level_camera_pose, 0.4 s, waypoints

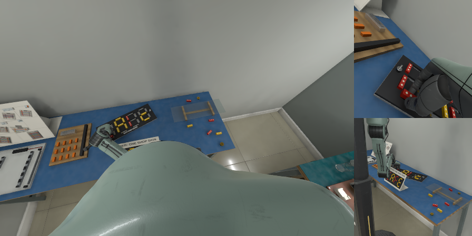R -501 823 332, -2 100 3, -50 -4 86, 2, tips 20 41 149, 22 70 151, 8 53 80, -14 50 71. Base. Camera 863, 0 86 51, 100 0 0
R375706333498600503450496586002t500500500i500500500m500500500r500500500 B500500500

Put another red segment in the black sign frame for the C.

R375706333498600503450496586000t501505499i501495499
